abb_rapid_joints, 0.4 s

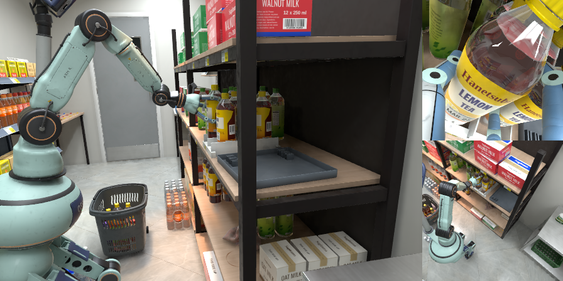R joints -22 18 115 34 -39 65, 621 170 1050, 95 3 -32, 3 -100 0, 92, tips 0 -52 154, 42 31 153, -48 32 152. Torso joints 221. Base. Camera 292 -1009 1204, 24 94 -24, 97 -26 -4
MoveAbsJ [-22.2,18.1,114.7,33.6,-38.8,65.4], vmax, fine, tool0;
g_MoveTo 91.7;
Set_thumb [0.0,-51.6,154.2];
Set_index [41.8,31.4,152.6];
Set_middle [-48.1,31.9,152.1];
Set_torso [221.0];
Set_base [0.0,0.0,0.0];

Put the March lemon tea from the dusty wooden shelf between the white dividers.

MoveAbsJ [-21.3,21.3,112.7,31.2,-39.6,67.8], vmax, fine, tool0;
g_MoveTo 77.3;
Set_thumb [0.0,-21.6,151.1];
Set_index [37.2,16.5,153.2];
Set_middle [-39.0,16.3,152.4];
Set_base [0.1,-0.1,0.0];
